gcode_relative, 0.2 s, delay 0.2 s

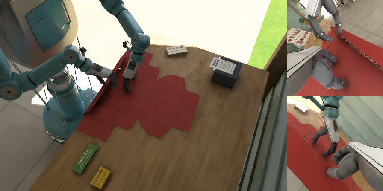R 418 -50 850, 15 4 -99, 97 21 15, 25, tips 16 28 124, 21 69 125, 4 69 125. L 485 35 797, 0 -1 -100, -6 100 -1, 60, tips 15 -10 124, 21 -85 126, 4 -85 125. Base. Camera 857 -576 1689, -26 52 -81, 90 43 0

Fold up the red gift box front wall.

T1 G91 G1 X-18.6 Y-0.6 Z3.5 A1.0 B-4.4 C1.8 S24.3
T1 M100 (thumb) -0.8 -1.0 0.5
T2 G91 G1 X0.0 Y0.0 Z0.0 A0.0 B0.0 C0.0 S58.6
T2 M100 (index) 0.0 1.0 -0.1
T2 M100 (middle) -0.4 1.0 0.1
